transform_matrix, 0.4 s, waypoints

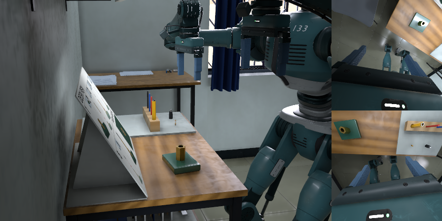R 405 -136 234, 0 0 -100, -3 -100 0, 100. L 424 228 308, 0 0 -100, 0 -100 0, 110. Base. Camera 1021 863 439, -45 -85 -27, -88 47 -1
right matrix: 1.000 -0.030 -0.001 0.405 -0.030 -1.000 0.000 -0.136 -0.001 0.000 -1.000 0.234; gripper: 0.100
left matrix: 1.000 0.001 0.000 0.424 0.001 -1.000 -0.001 0.228 0.000 0.001 -1.000 0.308; gripper: 0.110
base: 0.000 0.000 0.000

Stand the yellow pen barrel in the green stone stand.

right matrix: 0.970 -0.245 -0.004 0.465 -0.245 -0.970 0.003 -0.265 -0.004 -0.002 -1.000 0.182; gripper: 0.045
left matrix: 1.000 0.001 0.000 0.424 0.001 -1.000 0.000 0.227 0.000 0.000 -1.000 0.308
